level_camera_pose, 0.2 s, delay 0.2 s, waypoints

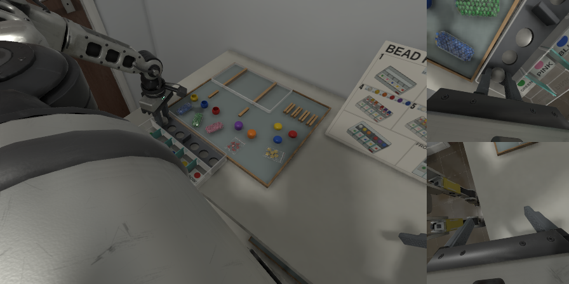R 309 398 40, -35 86 36, 71 0 70, 110. L -173 516 490, 0 100 1, -39 1 -92, 28. Base. Head 50 53. Camera 1341, 0 80 61, 100 0 0
R577600260465586536571500570110 L457629372500600501461501408028 B500500500 E500500

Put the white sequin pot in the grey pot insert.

R577600260464586536572501570110 L457629372500600501461501408039
